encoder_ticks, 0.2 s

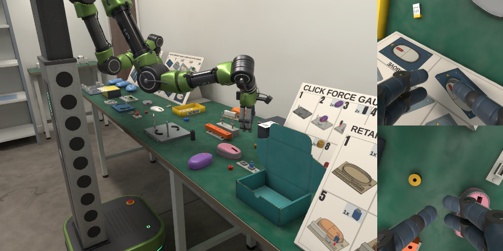R joints 56 18 85 40 -98 101, 416 -598 100, 0 0 -100, -87 -50 0, 7, tips 0 -12 146, 12 11 147, -12 11 147. L joints 14 9 104 -12 -112 -94, 508 281 132, 13 -46 -88, -23 85 -48, 28, tips 0 23 145, 12 -22 146, -12 -22 146. Torso joints 687. Base. Camera -295 -1385 505, 47 81 -35, 85 -52 -5
2690,2254,3015,2506,936,3201,7,0,-12,146,12,11,147,-12,11,147,2210,2148,3232,1910,773,982,28,0,23,145,12,-22,146,-12,-22,146,687,0,0,2048

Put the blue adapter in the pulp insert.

2779,2282,2964,2508,926,3155,6,0,-12,146,12,12,147,-12,11,146,2210,2148,3232,1910,773,982,28,0,23,145,12,-22,147,-12,-22,147,687,0,0,2048
